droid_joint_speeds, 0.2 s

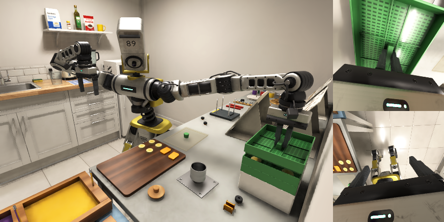R joints 122 37 -78 118 -52 103 -92, 281 -111 262, 0 0 -100, 0 -100 0, 110. L joints 43 108 -42 46 -82 101 -66, 150 752 176, 0 0 -100, -19 -98 0, 14. Torso joints 352. Base. Camera 809 716 486, -78 -51 -35, -55 83 0

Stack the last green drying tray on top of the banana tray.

[0.00, 0.00, 0.00, 0.00, 0.00, 0.00, 0.00, 0.00, 0.06, 0.00, -0.11, 0.03, 0.02, -0.05, 0.01, 1.00, 0.000, 0.000, 0.000, 0.00]
